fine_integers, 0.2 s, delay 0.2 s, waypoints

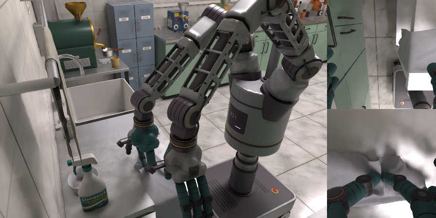R 770 84 898, 0 -4 -100, 8 -100 4, 0, tips 0 -17 232, 37 124 232, 0 10 236, -37 124 232. L 741 378 990, 0 4 -100, -3 -100 -4, 202, tips 0 119 232, 37 -116 235, 0 -116 235, -37 -116 234. Camera 1034 857 1695, -36 -78 -52, -91 42 0
76974,8419,89838,30999,1198,-72,0,0,-1682,23226,3685,12368,23199,0,1036,23560,-3685,12436,23246,74084,37811,99011,-31052,467,-2,20170,0,11894,23177,3685,-11602,23469,0,-11571,23501,-3685,-11610,23450

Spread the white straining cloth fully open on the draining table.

76632,5654,90933,30999,1217,-60,0,0,-477,22757,3685,12371,23195,0,-804,22717,-3685,12430,23251,74052,37836,99036,-31067,395,-47,17442,0,10319,23206,3685,-9729,23502,0,-9675,23475,-3685,-9743,23479
